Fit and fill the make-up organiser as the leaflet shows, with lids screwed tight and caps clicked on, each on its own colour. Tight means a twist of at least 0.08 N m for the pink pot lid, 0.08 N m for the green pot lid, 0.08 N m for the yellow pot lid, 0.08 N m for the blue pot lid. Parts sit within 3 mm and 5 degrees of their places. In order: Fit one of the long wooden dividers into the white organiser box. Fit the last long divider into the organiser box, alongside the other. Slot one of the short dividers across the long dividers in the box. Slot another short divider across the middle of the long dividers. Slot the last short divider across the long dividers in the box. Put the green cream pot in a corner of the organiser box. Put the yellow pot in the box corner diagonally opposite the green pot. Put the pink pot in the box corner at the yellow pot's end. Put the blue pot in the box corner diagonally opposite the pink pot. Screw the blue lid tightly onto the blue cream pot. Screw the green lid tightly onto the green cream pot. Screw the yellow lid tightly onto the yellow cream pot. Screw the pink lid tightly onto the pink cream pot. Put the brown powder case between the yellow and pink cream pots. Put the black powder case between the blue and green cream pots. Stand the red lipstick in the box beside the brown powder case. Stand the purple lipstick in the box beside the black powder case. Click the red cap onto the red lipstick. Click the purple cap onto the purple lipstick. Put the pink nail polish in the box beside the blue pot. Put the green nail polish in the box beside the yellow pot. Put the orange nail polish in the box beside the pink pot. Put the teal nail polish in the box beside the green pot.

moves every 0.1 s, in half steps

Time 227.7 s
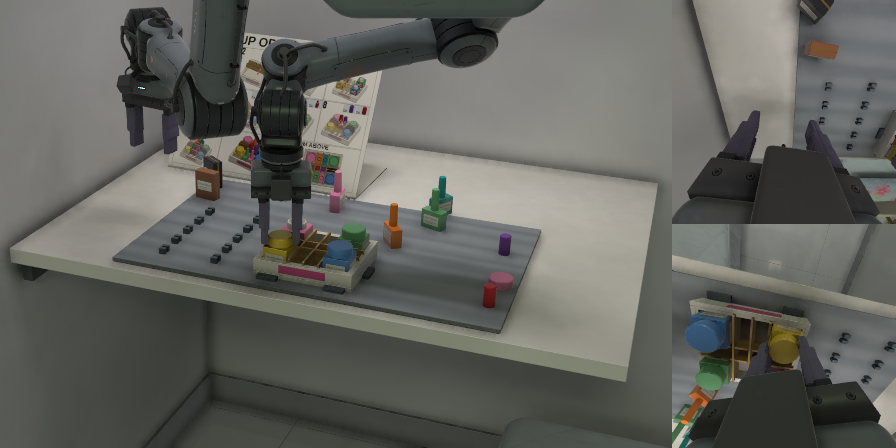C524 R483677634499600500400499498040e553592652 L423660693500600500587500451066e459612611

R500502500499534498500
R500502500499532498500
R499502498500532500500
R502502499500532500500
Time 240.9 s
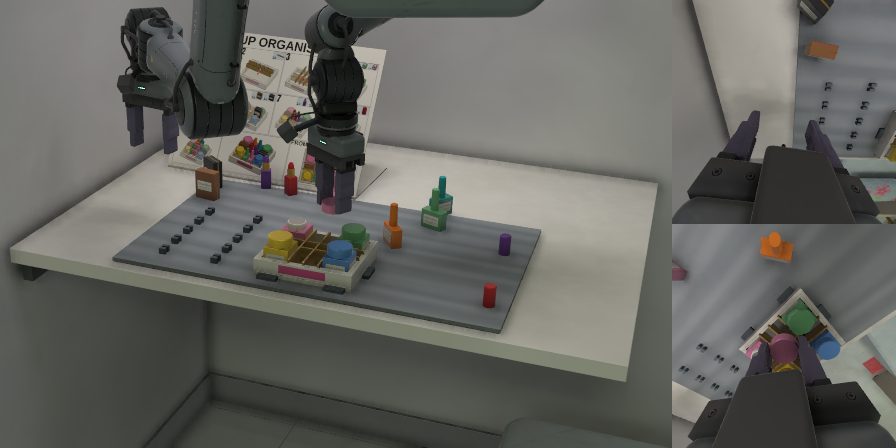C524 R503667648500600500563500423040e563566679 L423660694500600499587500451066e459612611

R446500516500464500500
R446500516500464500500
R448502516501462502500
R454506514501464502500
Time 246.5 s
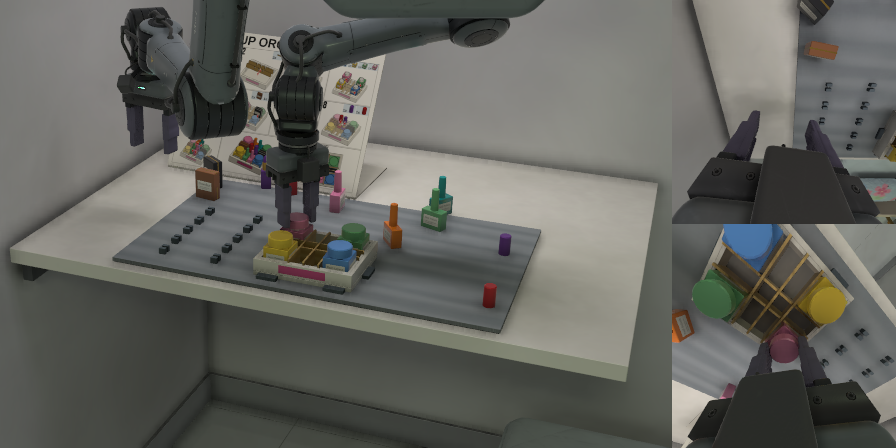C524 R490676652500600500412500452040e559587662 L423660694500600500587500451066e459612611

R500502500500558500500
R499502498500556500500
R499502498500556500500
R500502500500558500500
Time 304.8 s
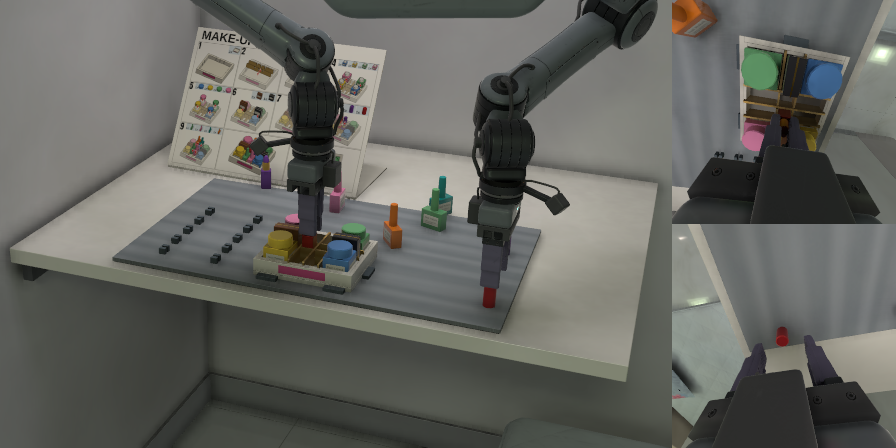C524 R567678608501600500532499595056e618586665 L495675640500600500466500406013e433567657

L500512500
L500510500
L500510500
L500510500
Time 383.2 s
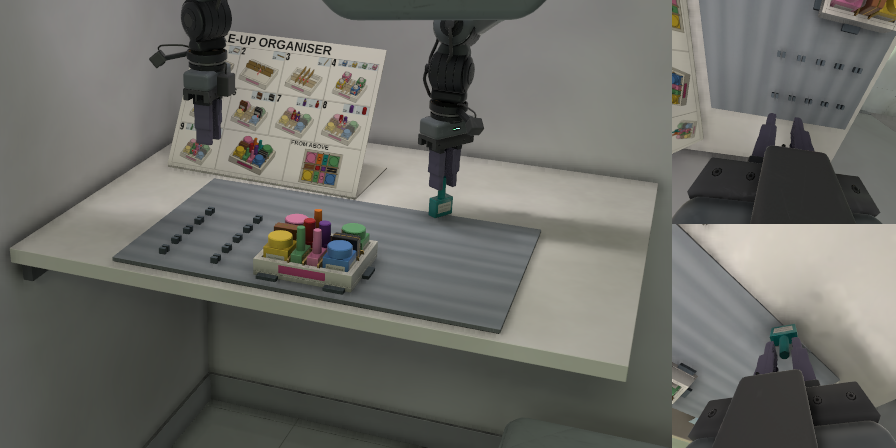C524 R555676697500600499580500561024e612561683 L449652685500600499468499405023e405540644

R500502500
hold
hold
R500500500500500500476
hold
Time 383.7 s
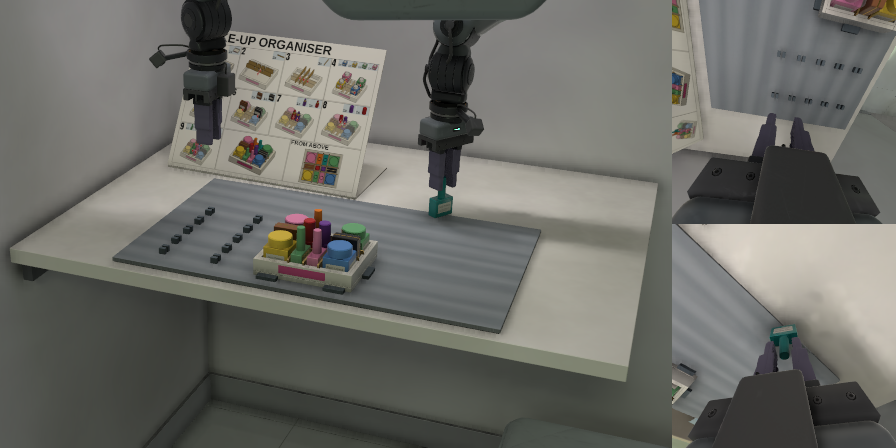C524 R555676697500600499580500561024e612561683 L449652685500600499468499405023e405540644

hold
hold
hold
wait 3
R500490500e499488502
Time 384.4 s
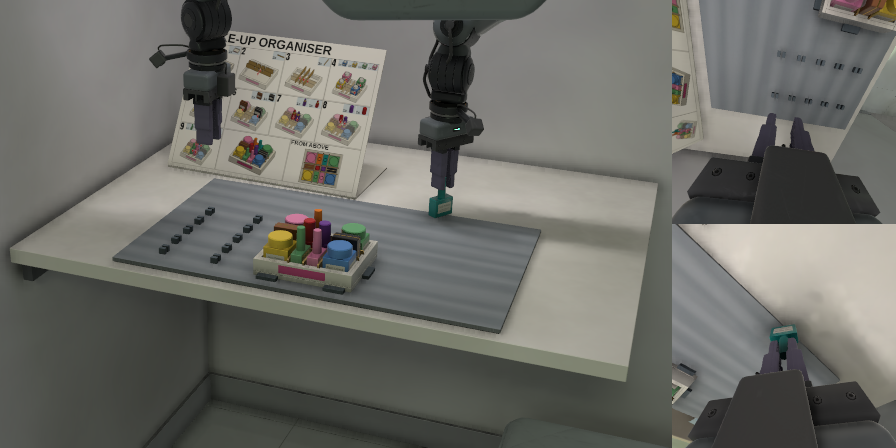C524 R555676697500600499580500561013e612561683 L449652685500600499468499405023e405540644

R500478500
R498462501
R500448500
R498430499
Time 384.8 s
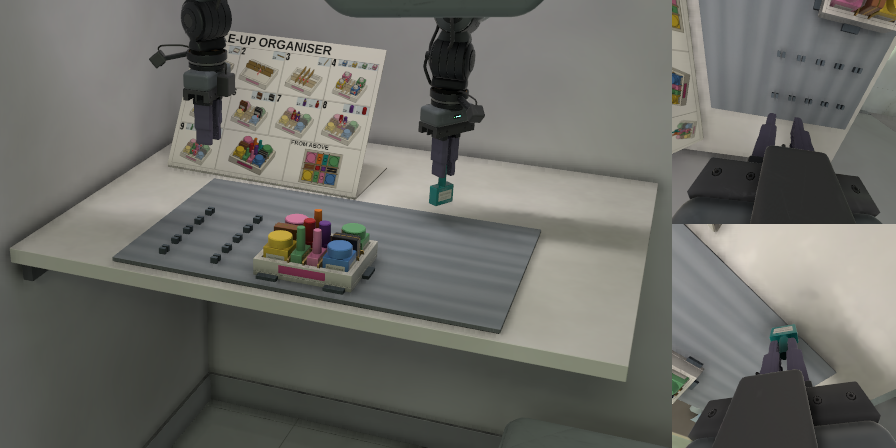C524 R555670697500600499580500561013e614556684 L449652685500600499468499405023e405540644

R492422494500498500500e513456509
R477432477499494498500
R458450457499488498500
R442470445500484500500
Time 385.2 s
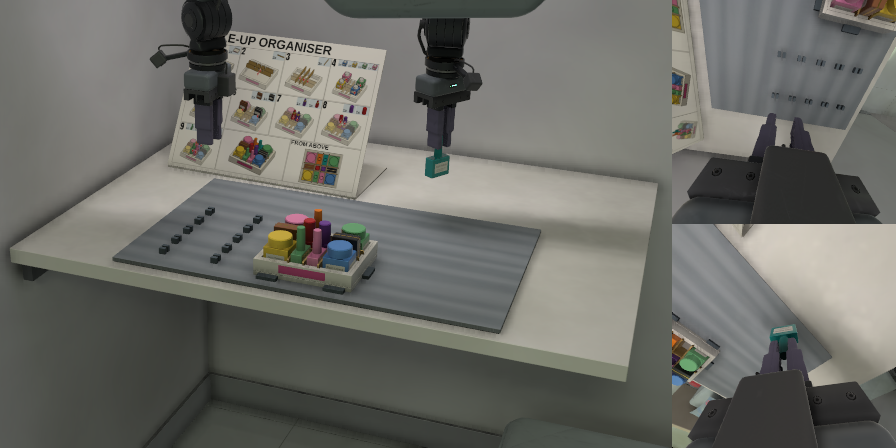C524 R550654692501600499577500564013e614549686 L449652685500600499468499405023e405540644

R437484442500482500500
R439494440500480500500e441506512
R436498438498478501500
R436500438498478501500
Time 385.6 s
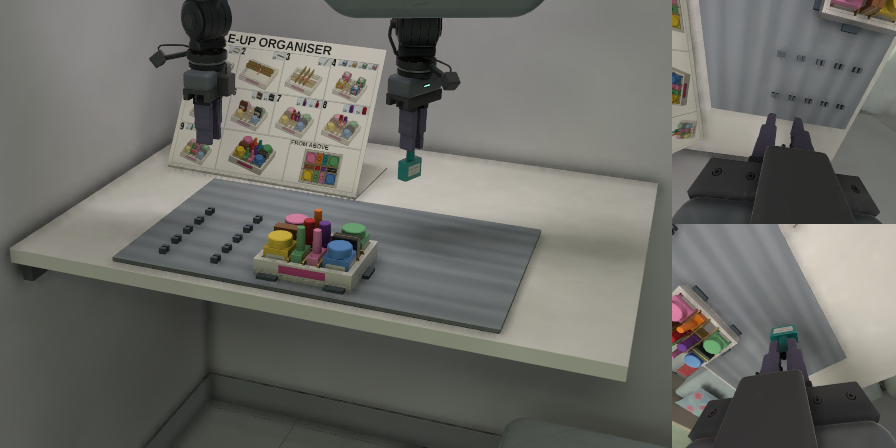C524 R536652679501600499566500575013e602550689 L449652685500600499468499405023e405540644

R436500436500478500500
R437500436500478500500
R439500435500478500500e425510497
R438500438500480500500
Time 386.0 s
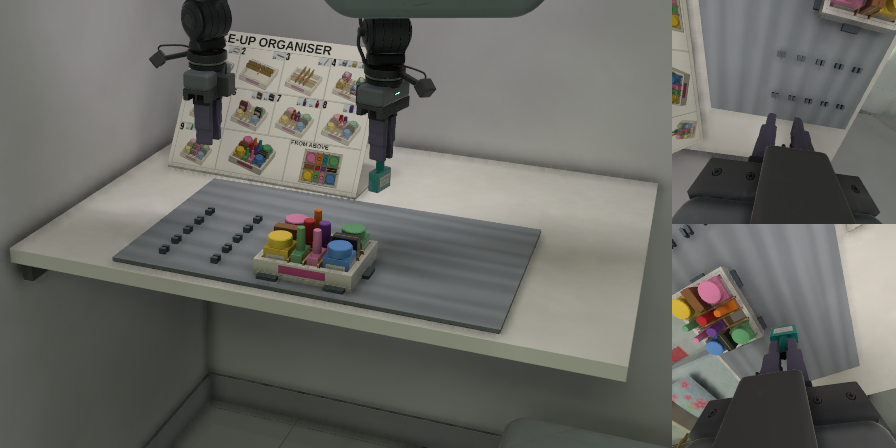C524 R524652667501600499554500584013e585553688 L449652685500600499468499405023e405540644

R439500440500480500500
R438502438500478500500e415496485
R439506440500480500500e410484482
R450518453501484502500
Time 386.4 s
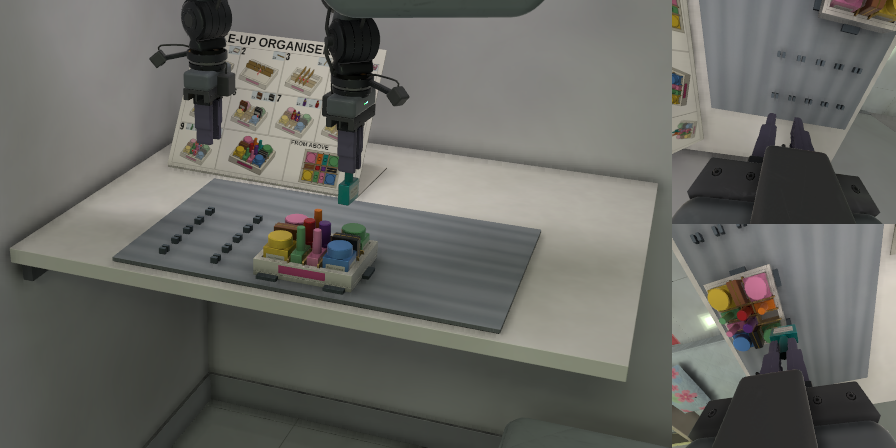C524 R509652651501600500538500592013e566553685 L449652685500600499468499405023e405540644

R467534467499488502500
R485542483
R495542495500498500500e494534487
R500532500
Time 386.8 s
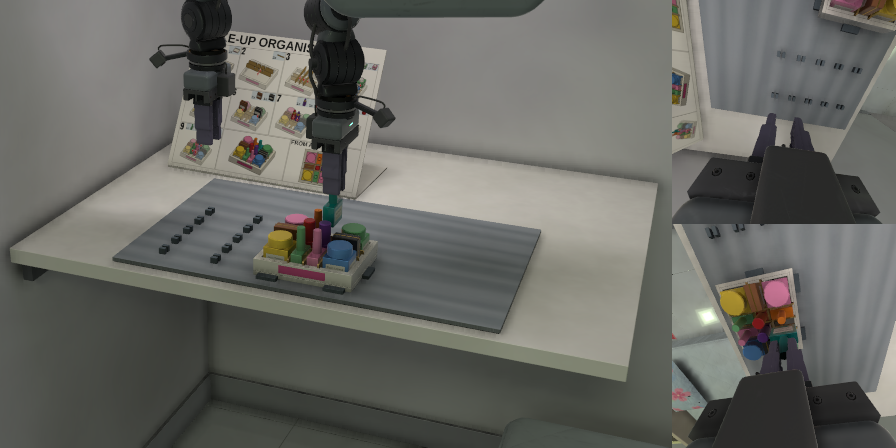C524 R504661647500600499533500594013e561559681 L449652685500600499468499405023e405540644

R502520499
R501508502
hold
hold
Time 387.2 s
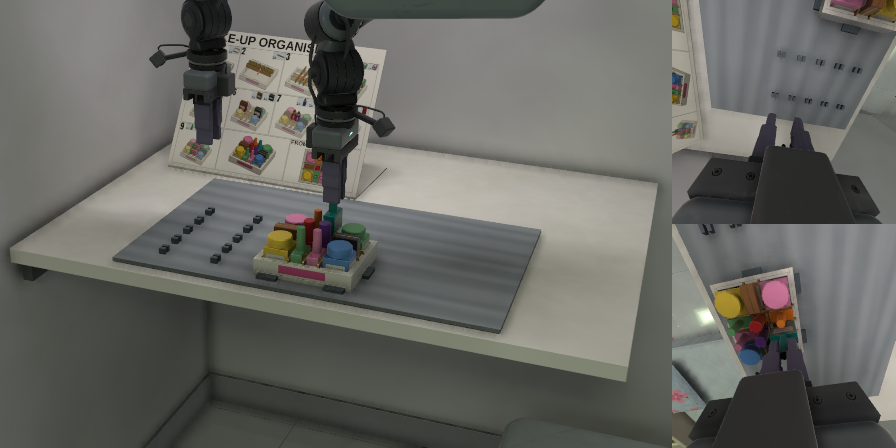C524 R505664647500600499533500594013e561561681 L449652685500600499468499405023e405540644

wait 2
R500500500
R500504500
R501506502500502500500
R500508500
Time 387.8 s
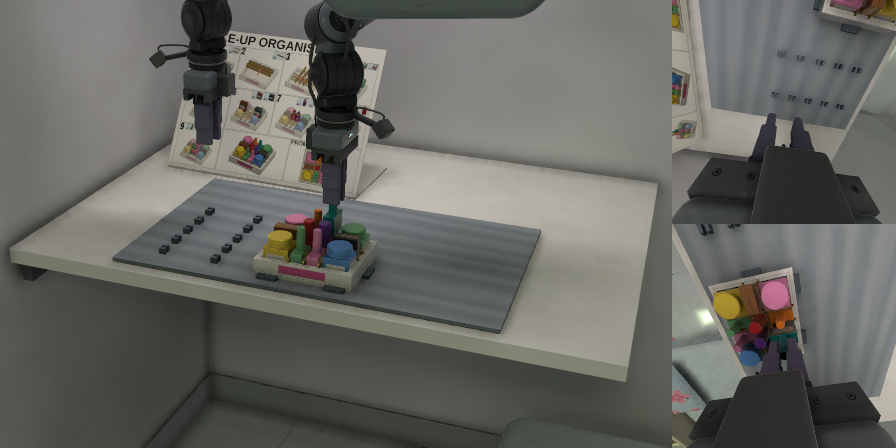C524 R504664647500600499534500594013e561562680 L449652685500600499468499405023e405540644

R500508500
R500510500
R500512500
R500512500
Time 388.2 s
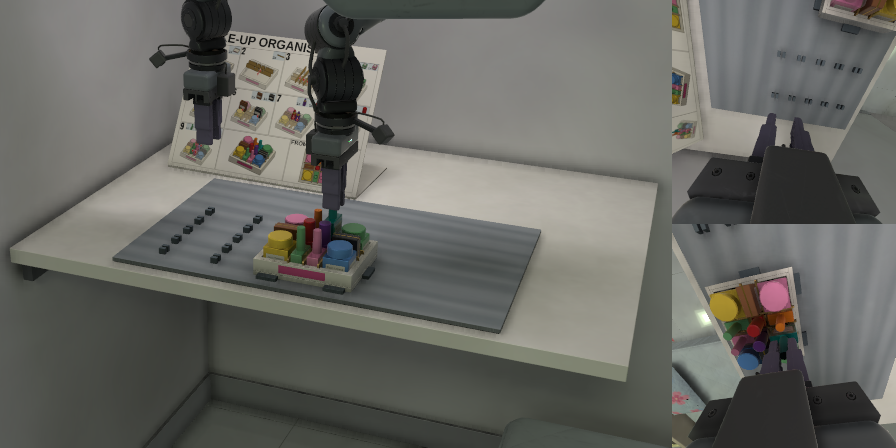C524 R504667647500600499534500594013e561563680 L449652685500600499468499405023e405540644

R500510500
R500510500
R500510500
R500512500
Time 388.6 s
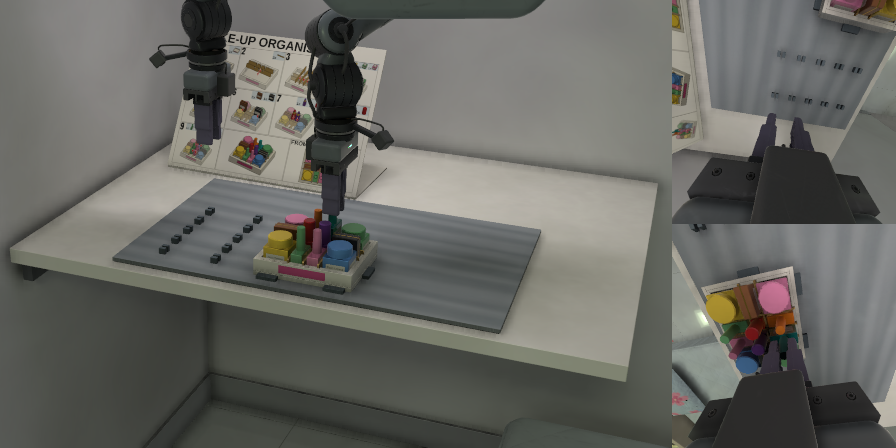C524 R504669647500600499534500594013e561564679 L449652685500600499468499405023e405540644

R500512500
R500510500
R500510500
R500510500
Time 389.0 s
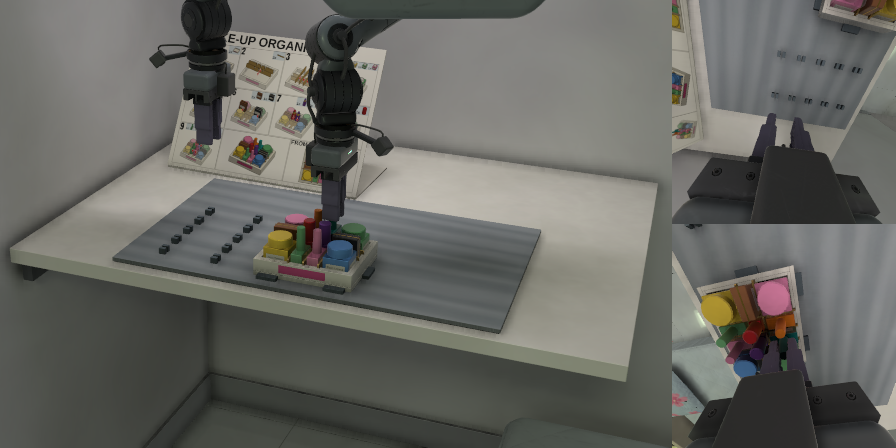C524 R504672647500600499534500594013e561566678 L449652685500600499468499405023e405540644

R500510500
R500510500
R500510500
R500510500
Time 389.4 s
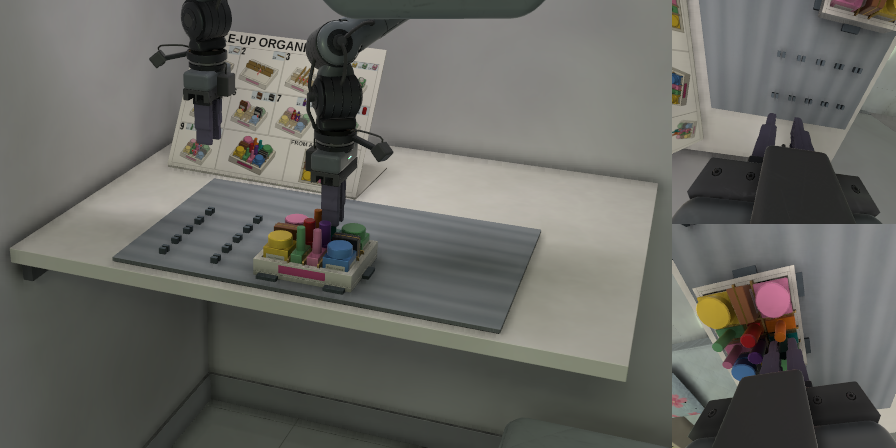C524 R504674647500600499534500594013e561567678 L449652685500600499468499405023e405540644

R500508500
R500500500
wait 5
R500500500500500500515
R500500500500500500511
hold
hold
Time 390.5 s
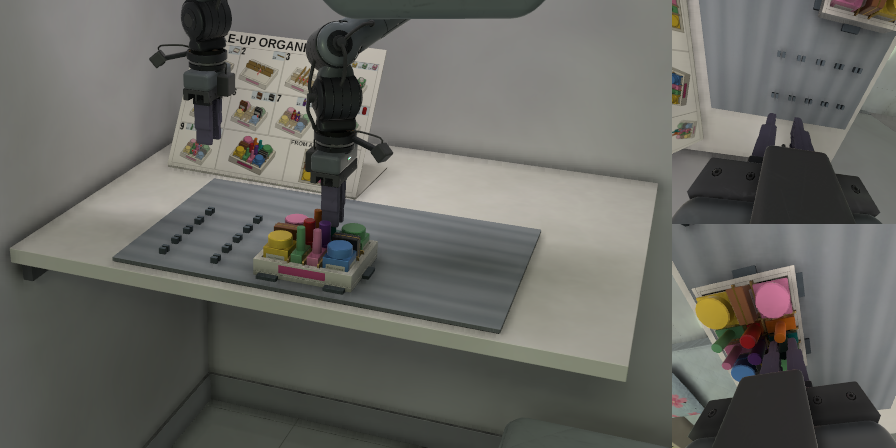C524 R504674647500600499534500594015e561567678 L449652685500600499468499405023e405540644

hold
hold
hold
hold
R502494499
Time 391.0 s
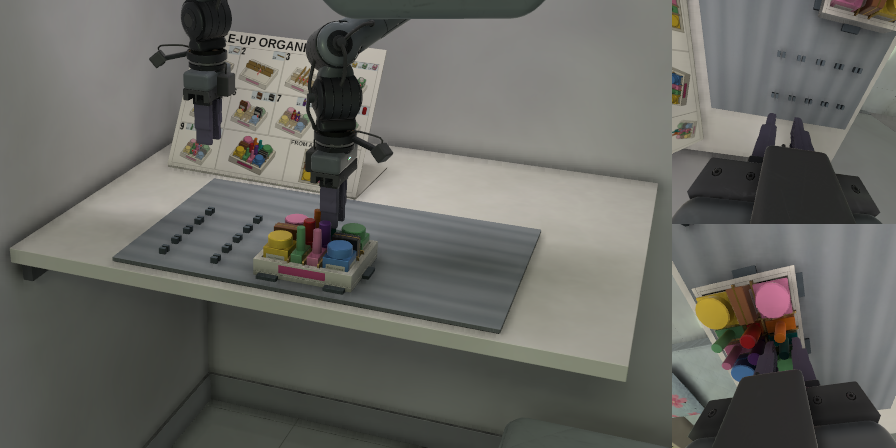C524 R504674647500600499534500594024e561567678 L449652685500600499468499405023e405540644

R502486499
R500474500
R500464500
R500462500
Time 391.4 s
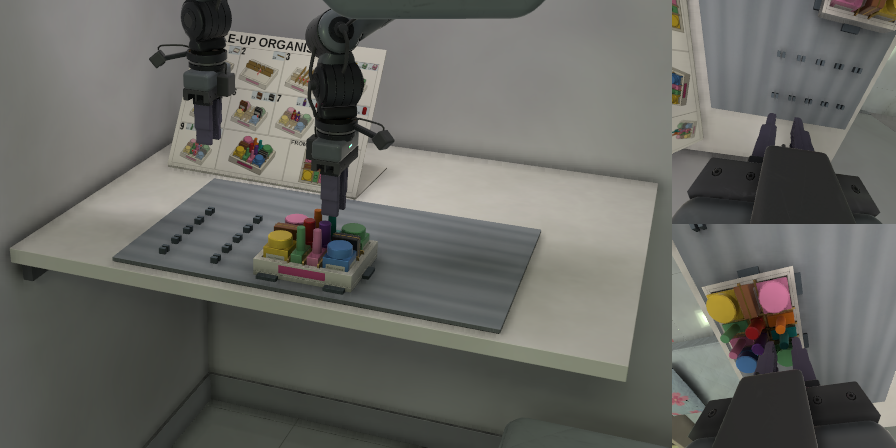C524 R504669647500600499534500594024e562565679 L449652685500600499468499405023e405540644

R500466500
R498476501
R498486501
hold
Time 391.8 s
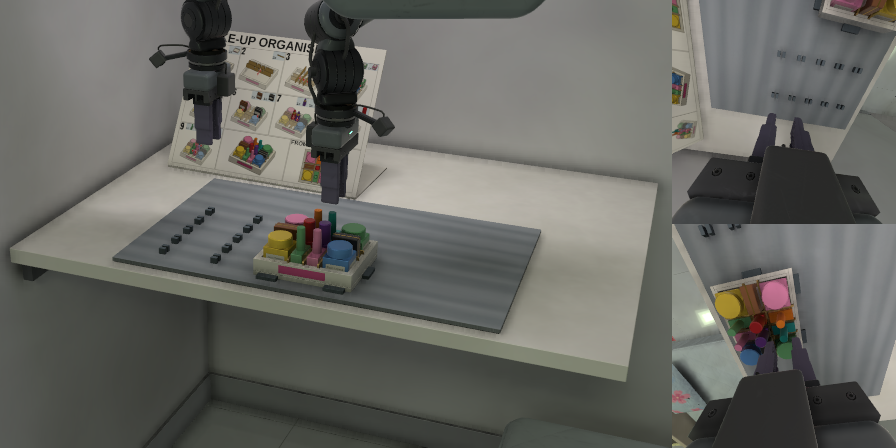C524 R504663647500600499534500594024e562562681 L449652685500600499468499405023e405540644

R502498499
hold
R500500500
R498498499500500500540
R499494496500500500540
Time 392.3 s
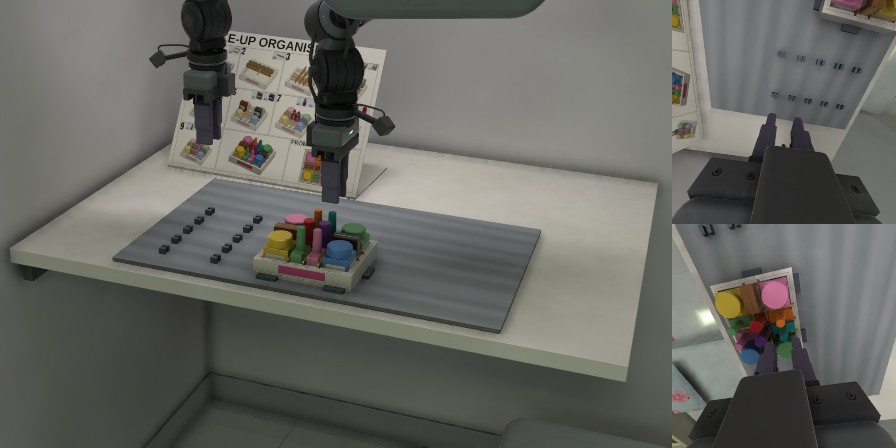C524 R504663647500600499534500594024e562562681 L449652685500600499468499405023e405540644

R500486494500500500540
R501474489500500500540
R500464484500500500540
R499452480502498499539e485472504
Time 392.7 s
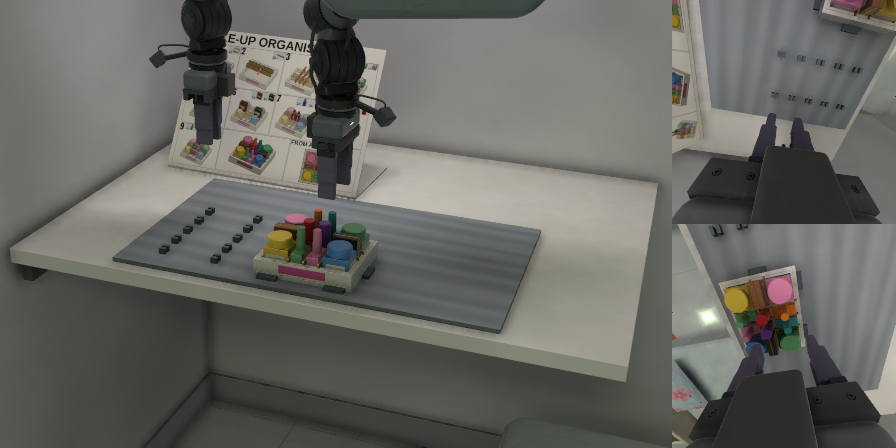C524 R505659645500600499534500594062e562560681 L449652685500600499468499405023e405540644

R498444476e477454506
R497444474e473446507
R500450477
R501458481e480458501
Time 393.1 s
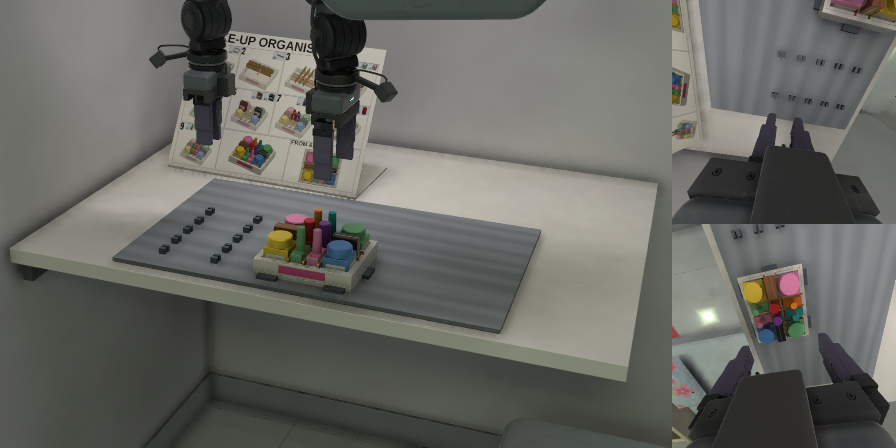C524 R504647640500600500533500594094e557551682 L449652685500600499468499405023e405540644

R500466485e480450501
R499478490
R500486494
hold
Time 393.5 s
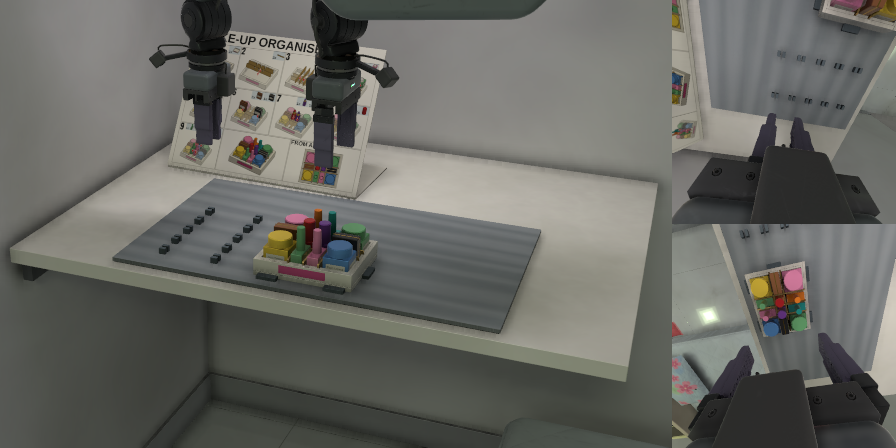C524 R504640637500600500533500594094e554544683 L449652685500600499468499405023e405540644

R499498498
hold
R500500500
hold
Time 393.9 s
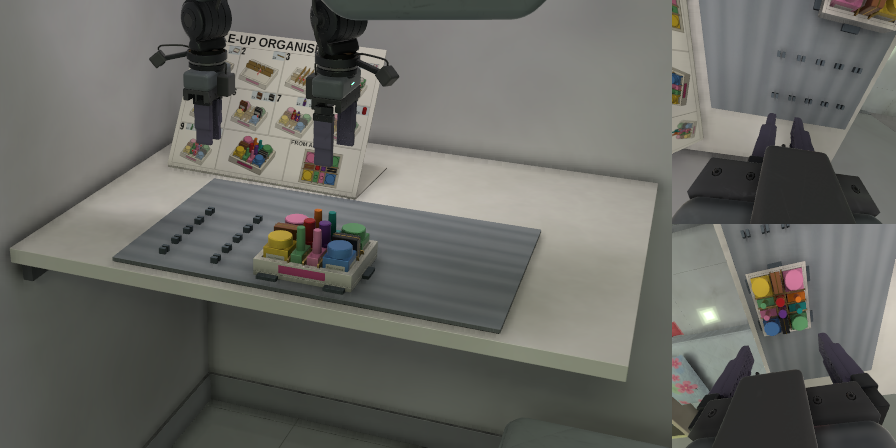C524 R504640637500600500533500594094e554544683 L449652685500600499468499405023e405540644

hold
hold
hold
hold
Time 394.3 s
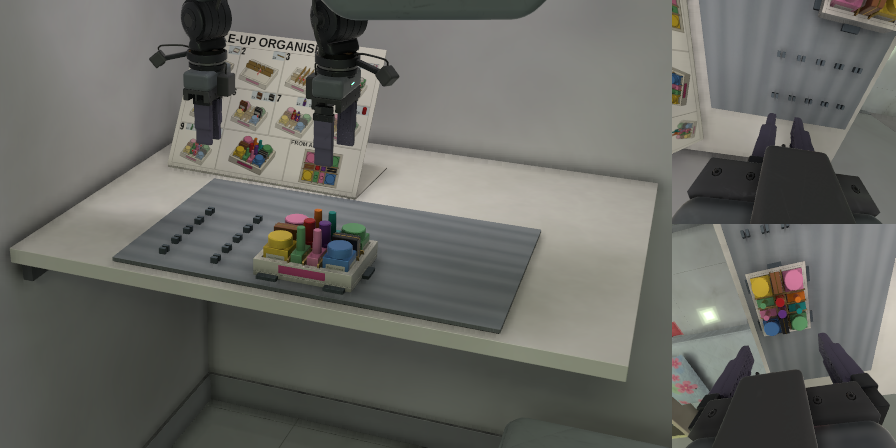C524 R504640637500600500533500594094e554544683 L449652685500600499468499405023e405540644

hold
hold
hold
hold
